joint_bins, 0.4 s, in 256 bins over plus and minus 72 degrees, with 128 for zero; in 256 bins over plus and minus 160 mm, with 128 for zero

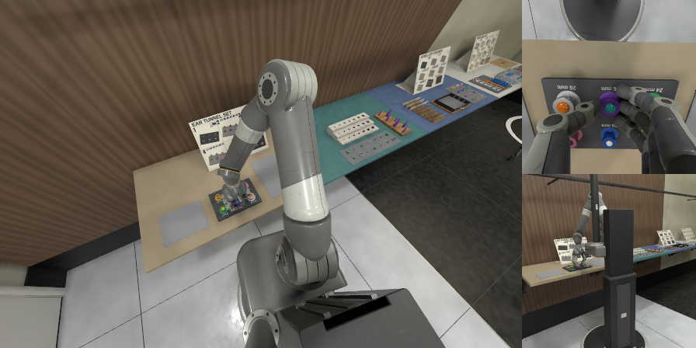R joints 7 40 30 129 -60 28 -39, 433 142 43, -1 0 -100, -16 99 0, 28, tips 0 -24 174, 30 20 177, 0 27 178, -30 21 176. Torso joints 862. Base. Camera 10 136 871, 55 -16 -82, -28 -96 0

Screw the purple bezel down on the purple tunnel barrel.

112 123 111 129 154 118 200 22 128 127 129 128 127 128 128 127 128 128 128 128 128 128 128 128
